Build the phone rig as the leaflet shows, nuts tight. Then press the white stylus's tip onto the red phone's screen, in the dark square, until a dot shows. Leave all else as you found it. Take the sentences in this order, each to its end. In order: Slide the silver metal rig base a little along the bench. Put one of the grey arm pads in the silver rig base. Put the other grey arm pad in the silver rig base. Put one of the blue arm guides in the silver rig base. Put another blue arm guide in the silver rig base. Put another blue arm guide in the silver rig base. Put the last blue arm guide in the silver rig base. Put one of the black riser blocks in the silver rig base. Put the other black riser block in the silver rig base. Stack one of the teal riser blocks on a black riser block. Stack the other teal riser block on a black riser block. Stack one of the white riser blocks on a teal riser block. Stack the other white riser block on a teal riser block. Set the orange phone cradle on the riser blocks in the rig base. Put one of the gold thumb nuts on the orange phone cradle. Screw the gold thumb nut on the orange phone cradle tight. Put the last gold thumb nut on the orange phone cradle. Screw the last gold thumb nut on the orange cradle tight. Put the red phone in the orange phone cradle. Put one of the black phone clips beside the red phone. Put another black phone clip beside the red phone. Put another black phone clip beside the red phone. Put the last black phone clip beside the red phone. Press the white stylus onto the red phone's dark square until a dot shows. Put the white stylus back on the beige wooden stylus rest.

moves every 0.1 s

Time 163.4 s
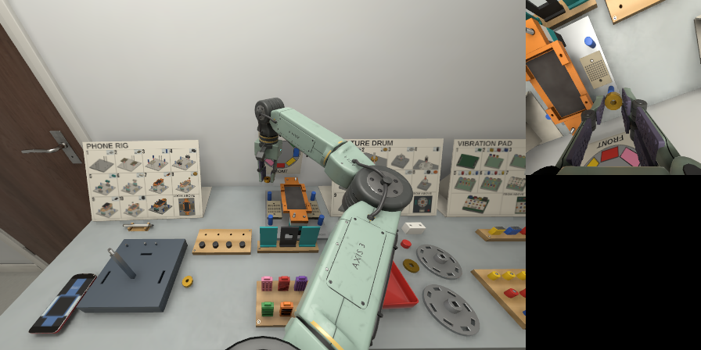C536 R507602388499600500408499538027e556560315 E500536

R559484524500478499500
R556485523500479499500
R549489521501481499500
R538497516501485499500
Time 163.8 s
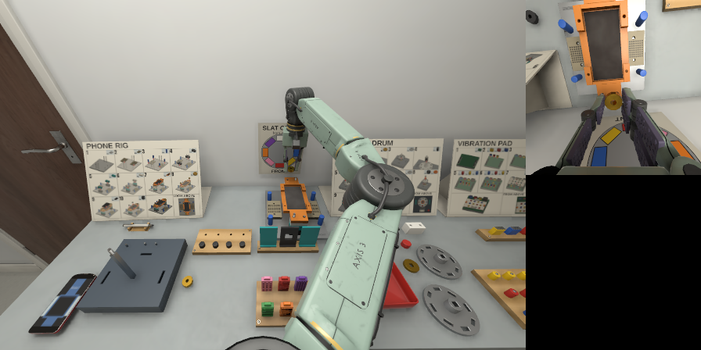C536 R532596398499600500400499507027e555559314 E500536

R525505511501490499500
R511512506
R502513502
hold
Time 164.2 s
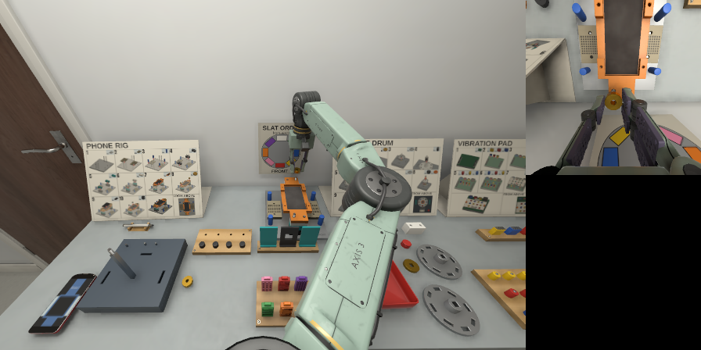C536 R536600400500600500400500501027e556561315 E500536

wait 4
R500500500
hold
hold
R500508500500496500500
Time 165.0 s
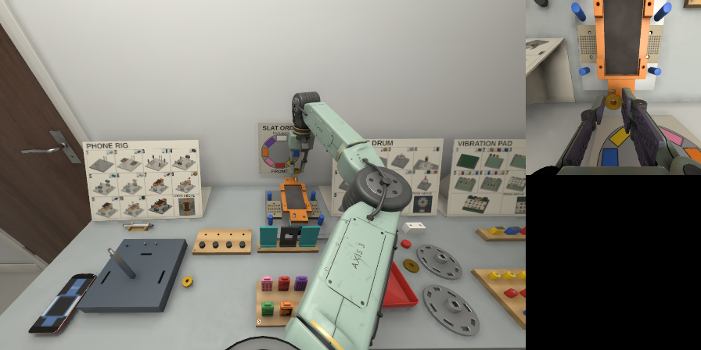C536 R536600400500600500400500501027e556561315 E500536

R501514500500493500500
R501516500500494500500
R501513500
R500511500
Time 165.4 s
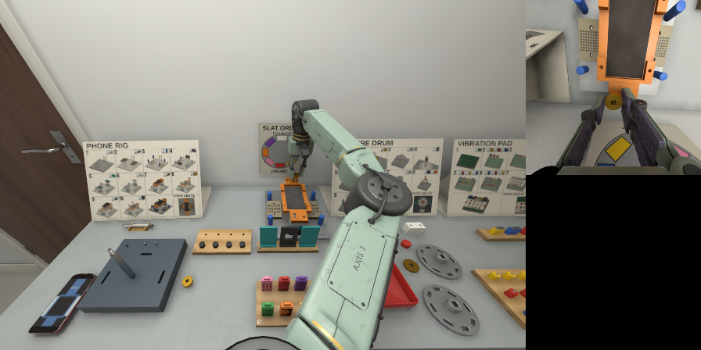C536 R537607400500600500400500494027e557564314 E500536

R500510500500502500500
R500506500500512500500
R500503500500524500500
R500503500500540500500
